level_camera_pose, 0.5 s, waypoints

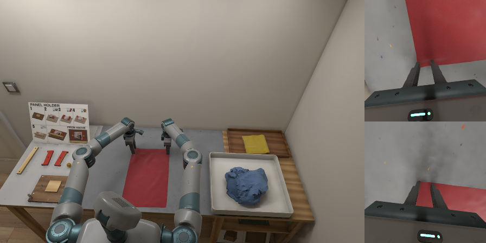R -80 1332 1055, -3 100 0, -2 0 -100, 36. L -324 1331 1056, 3 100 0, -2 0 -100, 36. Base. Camera 1349, 1 70 71, 100 -2 0
R480833514497600500498500400036 L419833514503600500498500400036 B500500500

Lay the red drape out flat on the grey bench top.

R480834514 L419834514502600500498500400036
